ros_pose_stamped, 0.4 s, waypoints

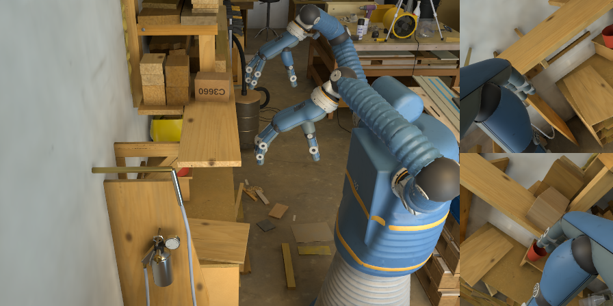R 467 -287 664, 0 0 -100, 100 6 0, 154, tips 26 -17 196, 37 167 198, 7 168 200, -22 168 194. L 467 208 601, 0 0 -100, -99 10 0, 154, tips 26 17 196, 37 -167 198, 7 -168 200, -22 -169 194. Camera 707 1497 1353, -3 -87 -50, -100 3 0
right_pose: {position: {x: 0.4668, y: -0.2867, z: 0.6639}, orientation: {x: 0.687, y: 0.726, z: -0.001, w: 0.001}}
right_gripper: {position: 0.1536}
right_thumb: {thumb_x: 0.0264, thumb_y: -0.0173, thumb_z: 0.1964}
right_index: {index_x: 0.0371, index_y: 0.1671, index_z: 0.1985}
right_middle: {middle_x: 0.0070, middle_y: 0.1678, middle_z: 0.1996}
right_ring: {ring_x: -0.0220, ring_y: 0.1684, ring_z: 0.1937}
left_pose: {position: {x: 0.4670, y: 0.2080, z: 0.6008}, orientation: {x: -0.669, y: 0.743, z: 0.000, w: 0.001}}
left_gripper: {position: 0.1536}
left_thumb: {thumb_x: 0.0264, thumb_y: 0.0173, thumb_z: 0.1964}
left_index: {index_x: 0.0371, index_y: -0.1671, index_z: 0.1985}
left_middle: {middle_x: 0.0070, middle_y: -0.1677, middle_z: 0.1995}
left_ring: {ring_x: -0.0221, ring_y: -0.1687, ring_z: 0.1936}

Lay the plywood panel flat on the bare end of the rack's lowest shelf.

right_pose: {position: {x: 0.4770, y: -0.2797, z: 0.5100}, orientation: {x: 0.682, y: 0.732, z: -0.015, w: -0.008}}
right_thumb: {thumb_x: 0.0263, thumb_y: -0.0172, thumb_z: 0.1964}
left_pose: {position: {x: 0.4883, y: 0.1889, z: 0.4593}, orientation: {x: -0.660, y: 0.751, z: 0.019, w: -0.008}}
